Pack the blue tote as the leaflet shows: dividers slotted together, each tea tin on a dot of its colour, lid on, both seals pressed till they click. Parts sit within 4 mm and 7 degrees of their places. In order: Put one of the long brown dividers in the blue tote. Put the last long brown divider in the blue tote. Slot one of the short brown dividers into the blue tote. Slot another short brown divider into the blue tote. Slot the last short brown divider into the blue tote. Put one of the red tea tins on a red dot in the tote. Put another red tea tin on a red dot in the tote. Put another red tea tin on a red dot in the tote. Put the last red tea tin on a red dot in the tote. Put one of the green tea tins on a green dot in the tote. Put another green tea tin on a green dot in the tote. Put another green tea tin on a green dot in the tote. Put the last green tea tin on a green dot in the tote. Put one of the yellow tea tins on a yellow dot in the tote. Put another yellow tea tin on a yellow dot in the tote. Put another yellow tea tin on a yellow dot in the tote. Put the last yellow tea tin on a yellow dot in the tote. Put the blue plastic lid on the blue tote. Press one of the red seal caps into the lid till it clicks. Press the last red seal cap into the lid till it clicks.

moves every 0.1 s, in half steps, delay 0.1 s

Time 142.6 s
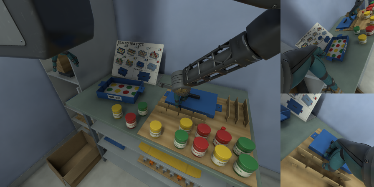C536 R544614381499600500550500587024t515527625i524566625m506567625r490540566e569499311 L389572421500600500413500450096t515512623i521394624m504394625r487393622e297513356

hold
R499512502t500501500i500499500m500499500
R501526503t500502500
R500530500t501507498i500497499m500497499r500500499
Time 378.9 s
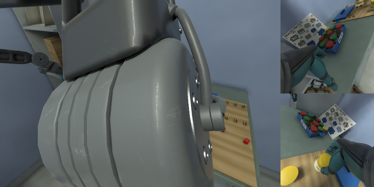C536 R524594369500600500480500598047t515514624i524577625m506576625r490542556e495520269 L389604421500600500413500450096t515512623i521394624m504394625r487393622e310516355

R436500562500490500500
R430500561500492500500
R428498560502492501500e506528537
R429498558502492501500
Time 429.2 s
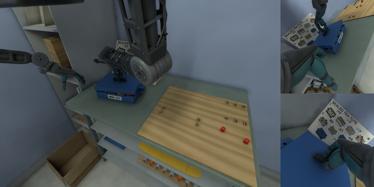C536 R459603441503600502529497596014t516531625i525559626m509560626r489543556e504540343 L389604421500600500413500450096t515512623i521394624m504394625r487393622e310515355

R500498500500502500500t500505498
R500498500500502500500
R500498500500502500500t500506498i499498499m499497499
R500500500500502500500i498496499m497495498r501497510
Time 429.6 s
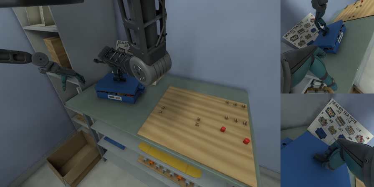C536 R459603441503600502530497595013t516532624i525559626m509560626r489543556e504540343 L389604421500600500413500450096t515512623i521394624m504394625r487393622e310515355

Rt500510498i498494498m497493497r501498508
R500498500t501515496i498492497m498491496r500499504
Rt502518495i498492497m499490496r500500497
Rm499491496r500500497
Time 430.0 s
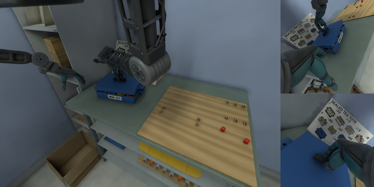C536 R459603441503600502531497595012t515532625i524558625m507559626r490541563e503541343 L389604421500600500413500450096t515512623i521394624m504394625r487393622e310515355

Rt502515495i499493498m499492497r500500497
Rt501514496i499494498m499493497r500501497
Rt501513496
Rt501511497i499494498m500493497r500501498
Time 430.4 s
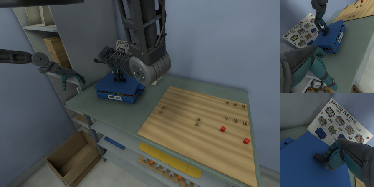C536 R459603441503600502531497595011t515532625i523558626m506559626r490541558e503541343 L389604421500600500413500450096t515512623i521394624m504394625r487393622e310515355

Rt501510497i500495498m500494497r500501498
hold
Rt500510497r500501499
Rm499495498
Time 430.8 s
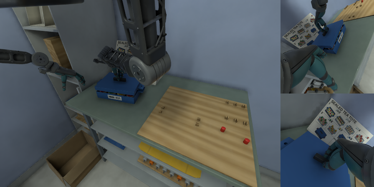C536 R459603441503600502531497595012t515532625i524558625m507558626r490542556e503541343 L389604421500600500413500450096t515512623i521394624m504394625r487393622e310515355

Rt500512497
Rt500513496m499494497
Rm500494497
hold
Ri499494498
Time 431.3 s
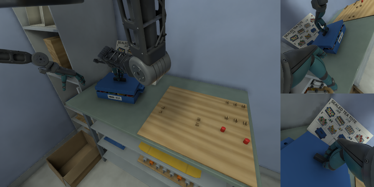C536 R459603441503600502531497595012t515532624i524558625m507559626r490543556e503541343 L389604421500600500413500450096t515512623i521394624m504394625r487393622e310515355

R500496500m499493497
Ri498494498
R502498501
Rm500493497
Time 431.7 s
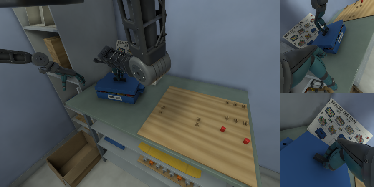C536 R459603440503600502531497595012t514532624i523558625m506559626r490543556e503541343 L389604421500600500413500450096t515512623i521394624m504394625r487393622e310515355

hold
Rt501514496i499493498
Rt501519494i499491497m499490496
Rt502525491i498488496m499487494
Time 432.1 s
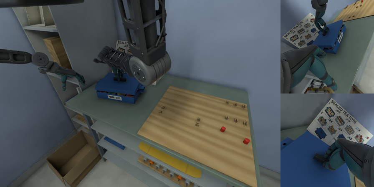C536 R459603441503600502531497595011t514532624i523558625m507559626r490543556e503541343 L389604421500600500413500450096t515512623i521394624m504394625r487393622e310515355

hold
R500496500
Rt502523492i498489496m498488495
R500496500t502522492m498489495
